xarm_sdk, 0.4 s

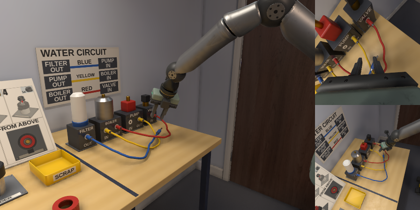R 697 200 96, 47 -6 -88, -60 -75 -27, 32. Camera 105 876 386, 64 -73 -26, -75 -66 0
arm.set_servo_cartesian([696.5, 200.1, 95.8, -162.9, -23.1, -45.5])
arm.set_gripper_position(244)

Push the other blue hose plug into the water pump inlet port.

arm.set_servo_cartesian([668.2, 202.7, 91.8, -156.9, -20.5, -63.4])
